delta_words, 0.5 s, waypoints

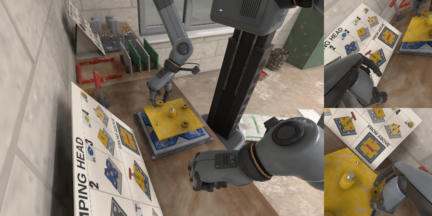R 0 457 555, -1 100 0, -86 0 -50, 17, tips 16 23 124, 25 68 125, 6 45 64, -14 42 57. L 115 409 202, 0 100 0, 97 0 -24, 24, tips 17 -19 124, 26 -74 125, 6 -44 75, -13 -41 66. Camera 1324, 2 66 75, 100 -2 0

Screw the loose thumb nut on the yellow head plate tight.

R down 1 near 3 ccw 60 open 1t501499500i500502500m500499510r500498509 L right 0 open 1t500500500i500500500m500500500r500500500
